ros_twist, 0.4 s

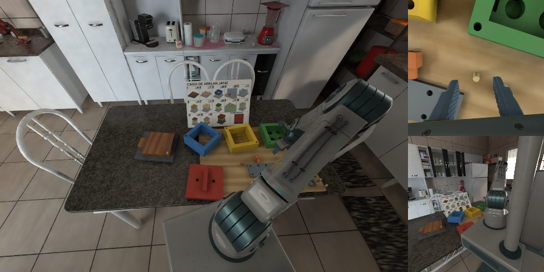R 352 -438 79, 14 1 -99, 12 -99 0, 44. Base. Camera -4 125 838, 60 -21 -77, -33 -95 0

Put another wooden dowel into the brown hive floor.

twist: {linear: {x: 0.000, y: -0.001, z: -0.023}, angular: {x: 0.00, y: 0.00, z: 0.00}}
gripper: {position: 0.044}
cmd_vel: {linear: {x: 0.000, y: 0.000}, angular: {z: 0.000}}
